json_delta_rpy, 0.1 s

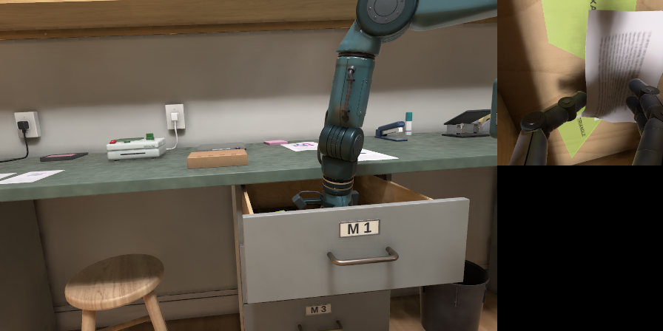R 390 310 43, 22 0 -98, 98 0 22, 39, tips 0 1 118, 10 54 123, -10 54 123. Camera -228 532 336, 98 -8 -18, -9 -99 -5

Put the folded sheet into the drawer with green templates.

{"arm": {"position": {"x": -0.4, "y": 0.2, "z": 2.7}}}
